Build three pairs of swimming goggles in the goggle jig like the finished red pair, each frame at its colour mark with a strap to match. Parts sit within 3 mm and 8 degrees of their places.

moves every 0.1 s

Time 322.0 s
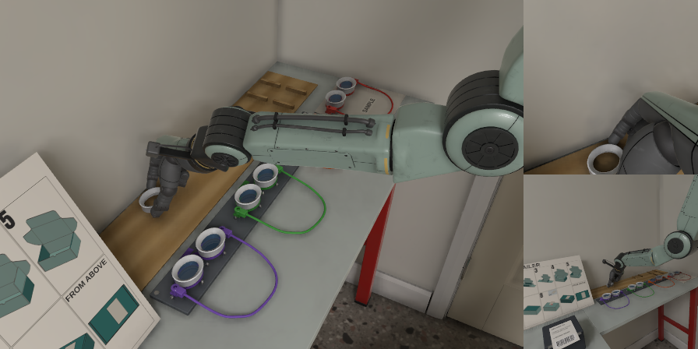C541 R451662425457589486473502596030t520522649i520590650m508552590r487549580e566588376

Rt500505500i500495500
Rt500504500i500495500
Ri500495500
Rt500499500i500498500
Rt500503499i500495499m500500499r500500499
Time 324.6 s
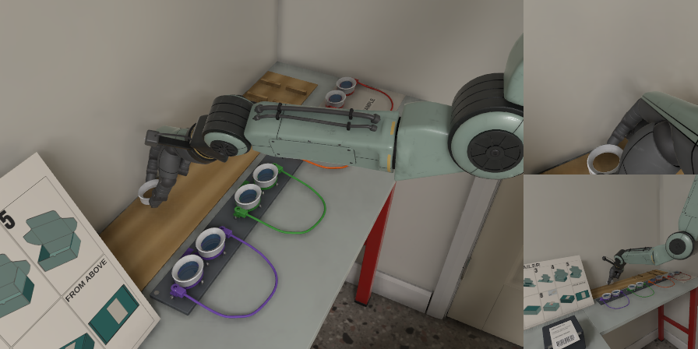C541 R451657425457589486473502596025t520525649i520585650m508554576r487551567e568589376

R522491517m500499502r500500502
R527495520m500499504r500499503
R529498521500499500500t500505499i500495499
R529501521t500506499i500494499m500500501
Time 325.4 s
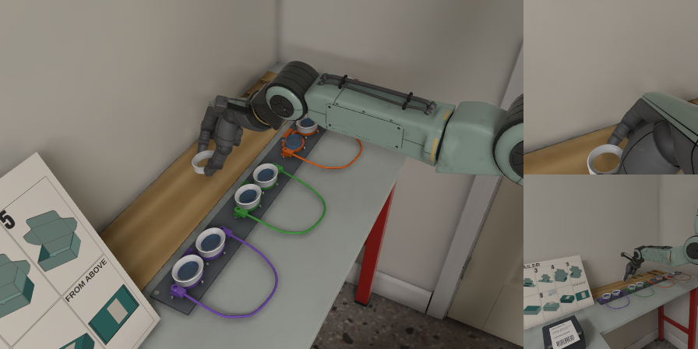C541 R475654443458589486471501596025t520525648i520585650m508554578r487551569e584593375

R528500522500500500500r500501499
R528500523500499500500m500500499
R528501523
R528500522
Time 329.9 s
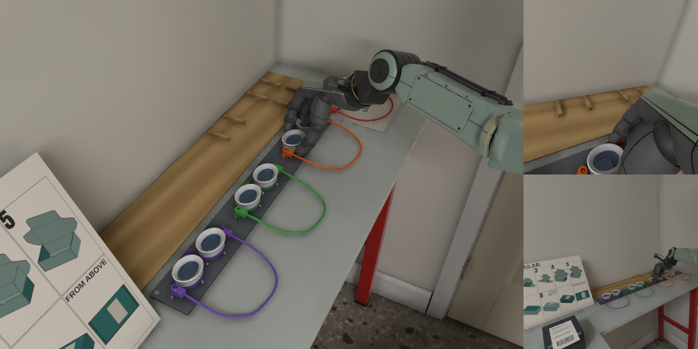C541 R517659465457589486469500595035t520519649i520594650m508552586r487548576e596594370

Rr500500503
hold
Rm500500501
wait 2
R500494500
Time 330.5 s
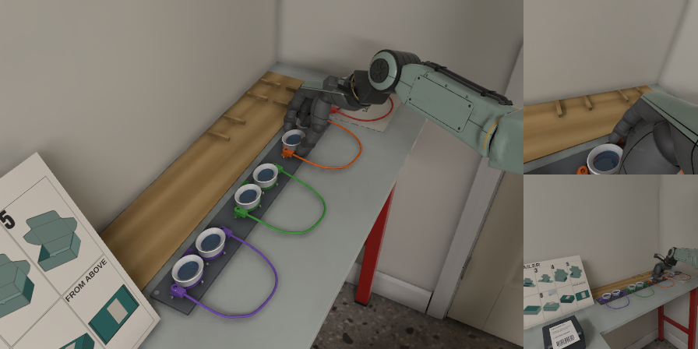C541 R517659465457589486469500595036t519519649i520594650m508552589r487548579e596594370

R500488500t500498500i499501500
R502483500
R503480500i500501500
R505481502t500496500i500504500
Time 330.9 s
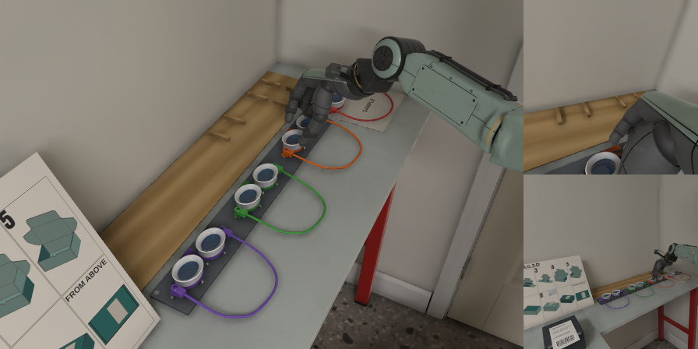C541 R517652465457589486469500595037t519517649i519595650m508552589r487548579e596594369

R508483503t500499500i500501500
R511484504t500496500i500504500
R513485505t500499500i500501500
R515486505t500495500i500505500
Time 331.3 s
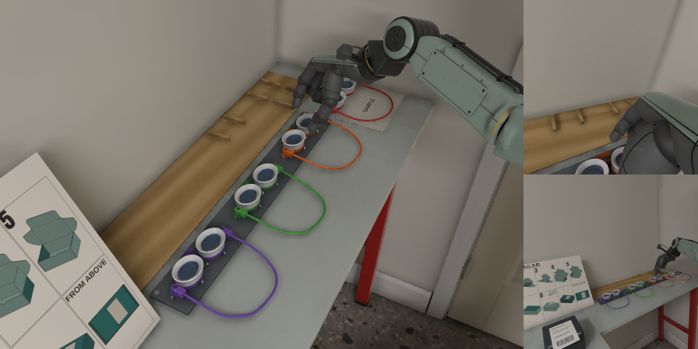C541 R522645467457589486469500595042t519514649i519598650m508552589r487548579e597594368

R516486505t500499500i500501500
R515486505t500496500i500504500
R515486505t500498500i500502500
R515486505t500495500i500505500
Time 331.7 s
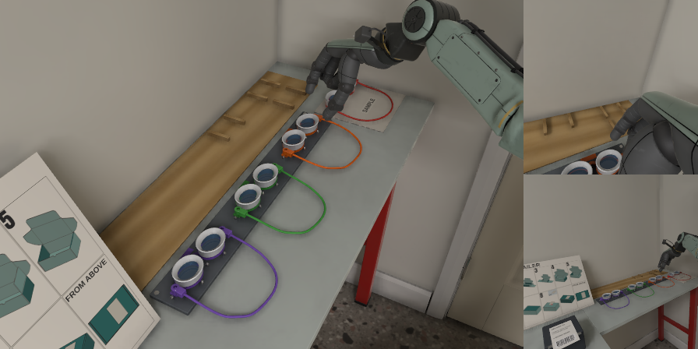C541 R528639469457589486469500595047t519511649i519601650m508552589r487548579e598594368

R515487505500500500500t500498500i500502500
R513488505t500495500i500504500
R511490504t500498500
R508493503t500495500i500505500
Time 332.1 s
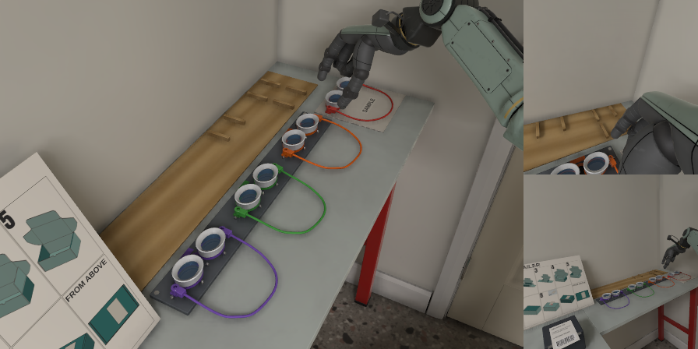C541 R535633471457589486469500595054t519506649i519606650m508552589r487548579e598594368

R505496502t500493500i500507500
Rt500490500i500510500
Rt500488500i500511499
Rt500489499i500510498
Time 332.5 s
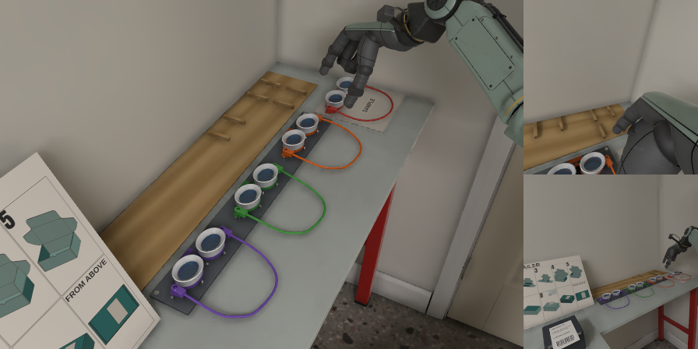C541 R536632472457589486469500595067t519498649i519615650m508552589r487548579e598594369

Rt500491499i500508498
hold
hold
hold
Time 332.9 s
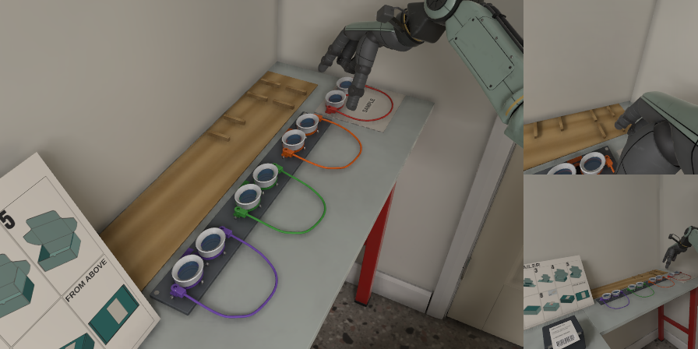C541 R536632472457589486469500595082t519487648i519625648m508552589r487548579e598594369

Ri501500500
hold
hold
hold
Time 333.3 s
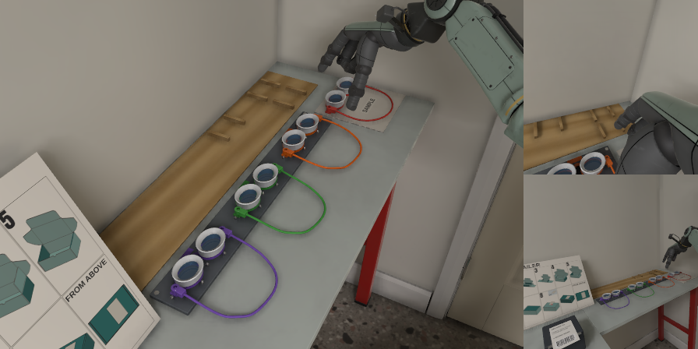C541 R536632472457589486469500595083t519487647i520625648m508552589r487548579e598594369

hold
hold
hold
hold
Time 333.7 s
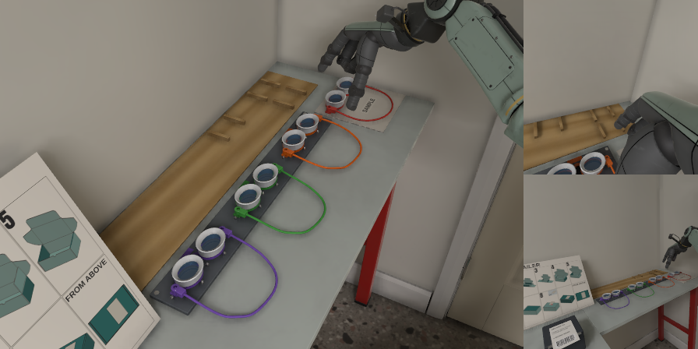C541 R536632472457589486469500595083t519487647i520625648m508552589r487548579e598594369

done
